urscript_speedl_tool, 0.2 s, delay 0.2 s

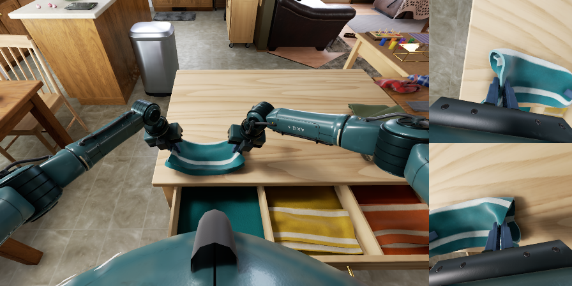R 78 559 473, -23 95 23, 97 23 1, 5. L -139 559 472, 22 96 17, 97 -23 1, 10. Base. Head 0 48. Camera 1421, 0 74 67, 100 0 0

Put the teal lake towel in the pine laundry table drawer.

speedl(in_tool([0.000, 0.000, 0.000, 0.00, 0.00, 0.00]), a=5) # right
rq_move(255) # right
speedl(in_tool([0.000, 0.000, 0.000, 0.00, 0.00, 0.00]), a=5) # left
rq_move(243) # left
set_base([0.000, 0.000, 0.00])
set_head([0.00, 0.00])
